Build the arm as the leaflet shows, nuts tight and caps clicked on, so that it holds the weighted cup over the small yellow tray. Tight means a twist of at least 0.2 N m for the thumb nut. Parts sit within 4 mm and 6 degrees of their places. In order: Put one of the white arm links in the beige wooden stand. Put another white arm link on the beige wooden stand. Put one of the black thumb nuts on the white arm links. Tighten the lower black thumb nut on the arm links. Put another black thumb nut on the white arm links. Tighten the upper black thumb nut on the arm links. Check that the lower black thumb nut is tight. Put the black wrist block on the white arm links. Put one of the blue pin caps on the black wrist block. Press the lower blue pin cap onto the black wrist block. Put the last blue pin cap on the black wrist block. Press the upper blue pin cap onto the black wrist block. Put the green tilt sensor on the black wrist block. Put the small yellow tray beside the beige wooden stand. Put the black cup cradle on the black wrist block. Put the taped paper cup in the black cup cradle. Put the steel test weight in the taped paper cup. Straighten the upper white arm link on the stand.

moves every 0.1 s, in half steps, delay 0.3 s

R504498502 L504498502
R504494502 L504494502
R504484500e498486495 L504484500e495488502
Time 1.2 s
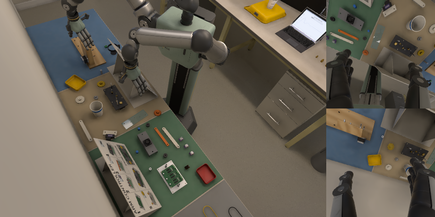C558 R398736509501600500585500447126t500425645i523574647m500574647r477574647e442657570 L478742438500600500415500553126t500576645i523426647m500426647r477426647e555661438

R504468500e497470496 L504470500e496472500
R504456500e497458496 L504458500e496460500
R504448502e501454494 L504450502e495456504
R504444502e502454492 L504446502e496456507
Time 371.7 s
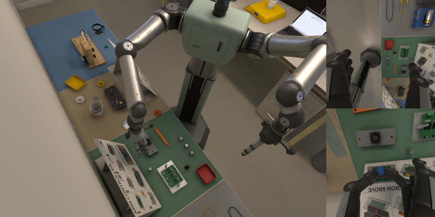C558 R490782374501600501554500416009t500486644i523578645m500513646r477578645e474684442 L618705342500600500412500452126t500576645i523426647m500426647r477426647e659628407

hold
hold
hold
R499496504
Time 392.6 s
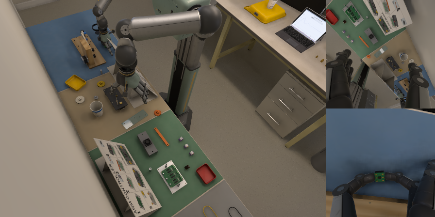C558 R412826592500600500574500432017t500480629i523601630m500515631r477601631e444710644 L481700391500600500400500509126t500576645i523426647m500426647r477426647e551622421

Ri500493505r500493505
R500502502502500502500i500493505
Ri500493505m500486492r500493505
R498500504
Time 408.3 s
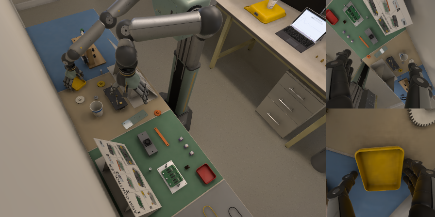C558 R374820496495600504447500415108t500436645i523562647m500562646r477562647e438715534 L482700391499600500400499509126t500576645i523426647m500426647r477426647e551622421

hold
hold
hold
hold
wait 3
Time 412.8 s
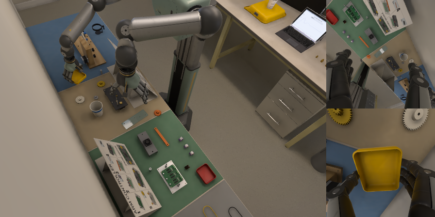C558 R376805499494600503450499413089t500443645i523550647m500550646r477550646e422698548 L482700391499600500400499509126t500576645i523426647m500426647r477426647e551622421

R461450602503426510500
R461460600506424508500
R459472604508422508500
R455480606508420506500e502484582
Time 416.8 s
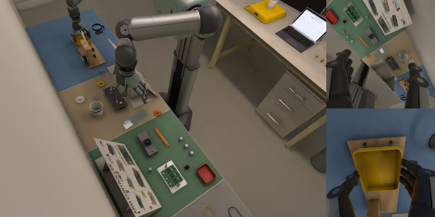C558 R365814601506600494582498557089t500443645i523550647m500550646r477550646e420694617 L481700391500600500400500509126t500576645i523426647m500426647r477426647e551622421

R504502500
R504506500
R504506500
R504506500
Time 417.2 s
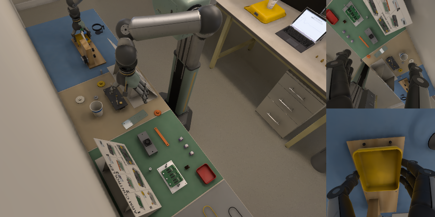C558 R365814601506600494582499557089t500443645i523550647m500550646r477550646e420694618 L481700392500600500400500508126t500576645i523426647m500426647r477426647e551622421

R504508500
R502508500
R502506498
R504504500
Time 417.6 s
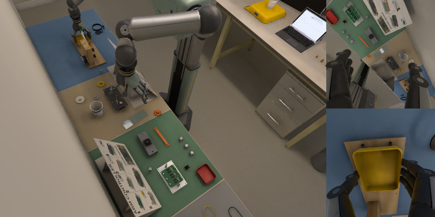C558 R365816602506600494583498556089t500443645i523550647m500550646r477550646e420695617 L481700391500600500400500509126t500576645i523426647m500426647r477426647e551622421

R504502500
R502496500
hold
hold
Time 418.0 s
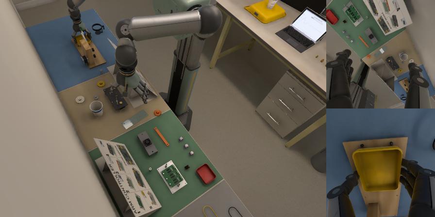C558 R365817601505600494583499556089t500443645i523550646m500550646r477550646e420697616 L481700391500600500400500509126t500576645i523426647m500426647r477426647e551622421

R504498500
hold
hold
Rt500508501i500496500m500496500r500496500
R504498500500500498500t500501500i500499500m500499500r500499500
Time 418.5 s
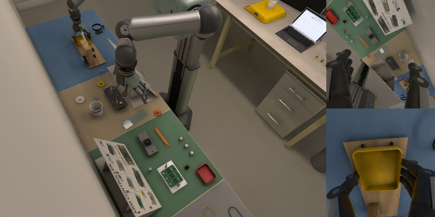C558 R365817601506600494582499557089t500443645i523550646m500550646r477550646e420696616 L481700391500600500400500509126t500576645i523426647m500426647r477426647e551622421

Rt500499500i500501500m500501500r500501500
hold
Rt500499500i500501500m500501500r500501500
Ri500502500m500502500r500502500
Rt500496500i500504500m500504500r500504500
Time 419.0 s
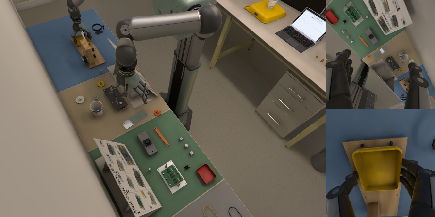C558 R365817601506600494582498557091t500442645i523551646m500551646r477551646e420697615 L481700391500600500400500509126t500576645i523426647m500426647r477426647e551622421

Rt500493500i500508500m500508500r500508500
Rt500496500
Rt500499500
Rt500502500
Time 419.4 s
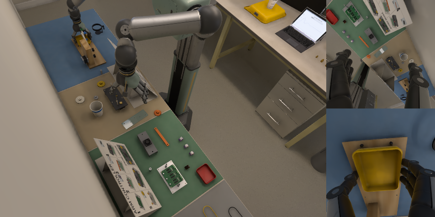C558 R365817601507600494582498557097t500439645i523554646m500554647r477554646e420697615 L481700391500600500400500509126t500576645i523426647m500426647r477426647e551622421

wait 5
R504480500t500504500i500497500m500497500r500497500
R504462500500502500500t500503500i500499500m500499500r500499500
R504454502498504500500t500506501i500497501m500497501r500497501
R504456504498510500500t500502500i500497500m500497500r500497500
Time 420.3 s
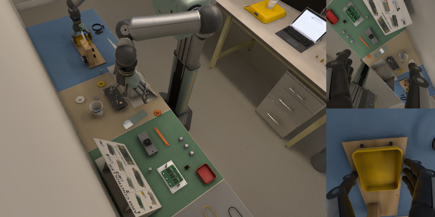C558 R365817601507600494582498557104t500438645i523559646m500559647r477560646e420697615 L481700391500600500400500509126t500576645i523426647m500426647r477426647e551622421

R501460512494530502500i500499500m500499500r500499500
R503468522490550502500t500504501i500497500m500497500r500497500
R504476534490566500500t500501500i500499500m500499500r500499500
R506478538490576498500
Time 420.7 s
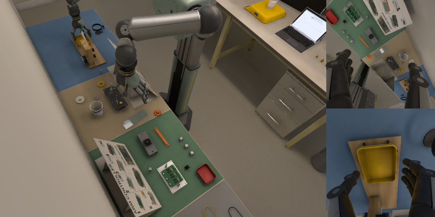C558 R365810602506600493584498555098t500442645i523558647m500558647r477558647e421691621 L481700391500600500400500509126t500576645i523426647m500426647r477426647e551622421

R512478541492580496500t500506500i500496500m500496500r500496500
R518478543496580494500t500499500i500499500m500499500r500499500
R526474541500580492500t500503500i500498500m500498500r500498500
R534468542504580492500t500498500i500501500m500501500r500501500
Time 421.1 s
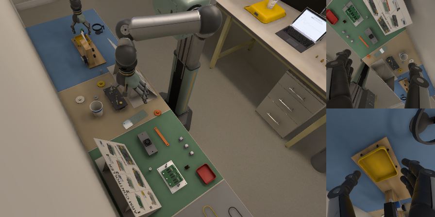C558 R365803608501599485600500509094t500444645i523555647m500555647r477555647e427689632 L481700391500600500400500509126t500576645i523426647m500426647r477426647e551622421

R544462542506580492500
R552460543508578490500
R564458551510578491500i500501500m500501500r500501500
R571464556512574491500
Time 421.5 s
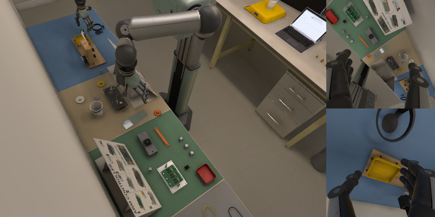C558 R369799616497599485590496457090t500446645i523553647m500553647r477553647e435686643 L481700392500600500400500509126t500576645i523426647m500426647r477426647e551622421

R562500547510554491500
R546538534508534492500
R525554517506516494500
R508548504
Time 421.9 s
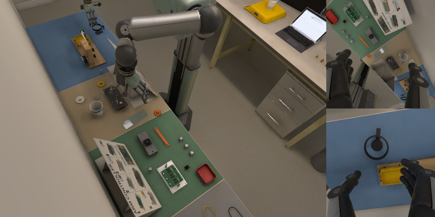C558 R382790628497600495546497411092t500444645i523554647m500554647r477554647e446681653 L481700391500600500400500509126t500576645i523426647m500426647r477426647e551622421

R502528498500500500500
R504508500
hold
hold
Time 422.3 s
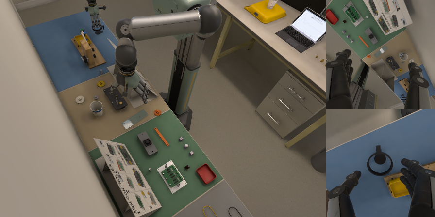C558 R388799633501600500531500405092t500444645i523554647m500554647r477554647e445683652 L481700391500600500400500508126t500576645i523426647m500426647r477426647e551622421

R502504500
R500514498500498500500
R502524498500496500500
R502528500
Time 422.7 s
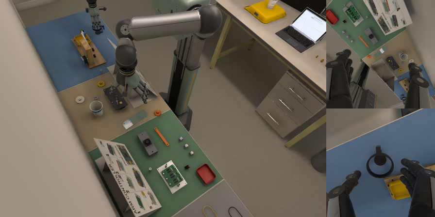C558 R389801633501600500531500405092t500444645i523554647m500554647r477554647e445683652 L482700392499600500400500509126t500576645i523426647m500426647r477426647e551622421

R504526502500498502500
R504522502
R504516500
R504512498
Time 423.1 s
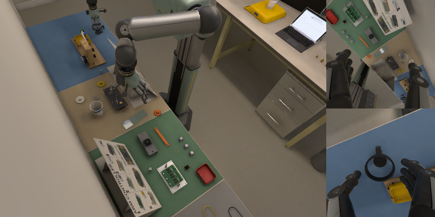C558 R388806633501600500533499406092t500444645i523554647m500554647r477554647e443685650 L481700391500600500400500509126t500576645i523426647m500426647r477426647e551622421

hold
hold
hold
hold
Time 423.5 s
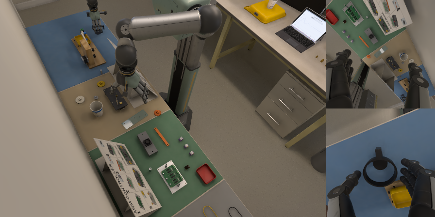C558 R389810633500600500533500406092t500444645i523554647m500554647r477554647e441686649 L481700392500600500400500508126t500576645i523426647m500426647r477426647e551622421

Rt500502500i500499500m500499500r500499500
Rt500505500i500495500m500495500r500495500
Rt500509500i500492500m500492500r500492500
Rt500511500i500489500m500489500r500489500
Ri500489500m500489500r500489500
Rt500506500i500488500m500488500r500488500
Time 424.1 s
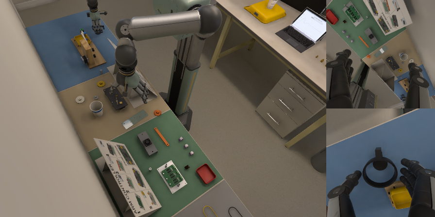C558 R389810633500600500533500406091t500445645i523554647m500554647r477554647e441686649 L481700391500600500400500509126t500576645i523426647m500426647r477426647e551622421

Rt500494500i500499500m500500499r500499500
R502498500t500499500i500501500m500499500r500501500
Rt500506500i500501500m500498500r500501500
Rt500514499i500493499m500491500r500493499
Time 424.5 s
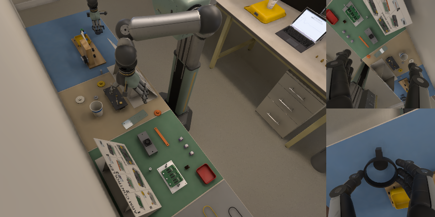C558 R389810633500600500533500406074t500453645i523541647m500545647r477541647e441686649 L481700391500600500400500509126t500576645i523426647m500426647r477426647e551622421

hold
Rm500488499r500492499
Rt500512499i500495500m500487499r500492500
hold
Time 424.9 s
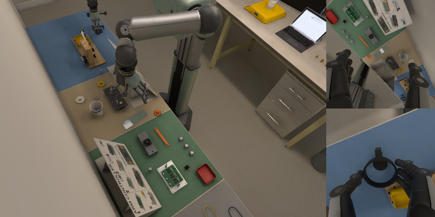C558 R389810633500600500533500406074t500453645i523539647m500545647r477541647e441686649 L481700391500600500400500509126t500576645i523426647m500426647r477426647e551622421

hold
R502478500m500489499
R500454498500502500500
R490432492500516500500
R479418485500536500500
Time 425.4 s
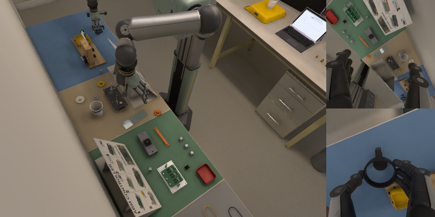C558 R389810633500600500533500406071t500454645i523536646m500542647r477538647e441686649 L481700391500600500400500509126t500576645i523426647m500426647r477426647e551622421

R463426472498556500500
R450442461496572500500
R440446453496582500500
R438442449498582500500e458500462
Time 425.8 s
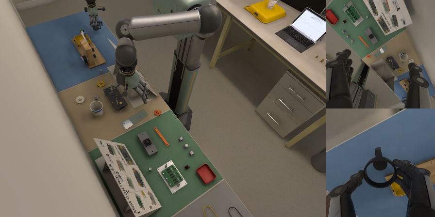C558 R386797632500600500521500402070t500454645i523535646m500542647r477538647e444683652 L481700392500600500400500509126t500576645i523426647m500426647r477426647e551622421

R437434445500582502500e450494453
R439430439504578502500e449494445
R457440430502568498500e451496441
R476454427500554496500
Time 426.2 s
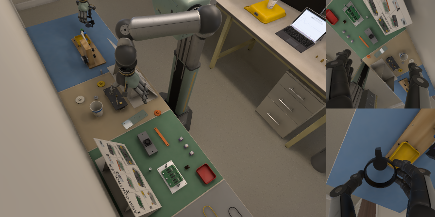C558 R375787624499600497471497404070t500454645i523535646m500542647r477538647e438683647 L481700391500600500400500508126t500576645i523426647m500426647r477426647e551622421

R495482440500536496500
R508510458500518496500
R511520477500508498500
R509516488
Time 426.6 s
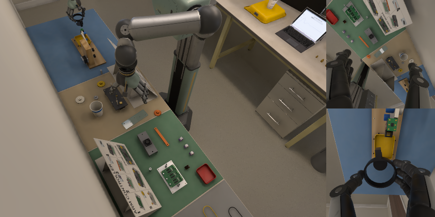C558 R363773608499600499423499436070t500454645i523535646m500542647r477537647e429681636 L481700391500600500400500508126t500576645i523426647m500426647r477426647e551622421

R508508496
hold
hold
hold
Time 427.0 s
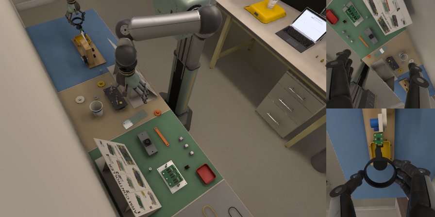C558 R364776602501600500418501443070t500454645i523535646m500542647r477537647e427683633 L481700391500600500400500509126t500576645i523426647m500426647r477426647e551622421

R502508498
R504516494500502500500
R506520494
R504518494502502500500
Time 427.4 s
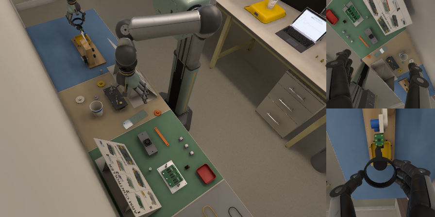C558 R364776602501600499418500443070t500454645i523535646m500542647r477537647e427683633 L481700391500600500400500509126t500576645i523426647m500426647r477426647e551622421

R504510496
R504502496
hold
hold
